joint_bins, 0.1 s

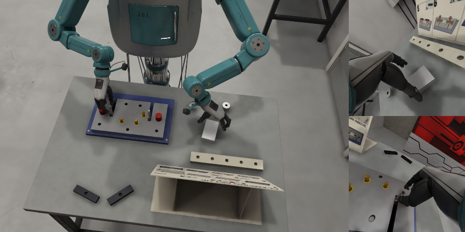R joints 11 37 -41 127 0 -82 76, 393 -177 100, 11 20 -97, 94 -34 4, 16, tips 15 25 125, 15 68 125, 6 44 75. L joints 61 36 -87 97 38 -105 138, 444 264 77, 0 0 -100, -25 -97 0, 96, tips 15 9 124, 21 -102 126, 4 -104 126. Torso joints 442. Base. Camera 1126 83 1180, -54 1 -84, -3 100 4

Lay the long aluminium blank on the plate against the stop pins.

132 131 133 132 135 124 124 52 128 126 128 129 129 128 128 128 128 127 128 128 127 127 130 128 255 128 129 127 128 126 127 128 128 128 128 128 128 128
